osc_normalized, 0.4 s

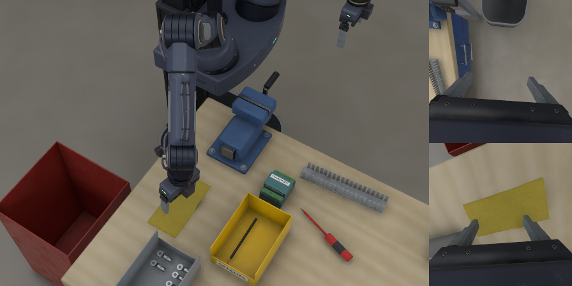R 253 -647 907, -9 -4 -100, 21 98 -6, 89. L 446 -7 1127, 0 0 -100, 0 100 0, 110. Camera 791 -1293 2411, -30 47 -83, 85 53 -1

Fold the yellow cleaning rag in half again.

[-0.055, 0.000, -0.018, 0.070, -0.109, 0.338, -0.82, 0.000, 0.000, 0.000, 0.000, 0.000, 0.000, -1.00]
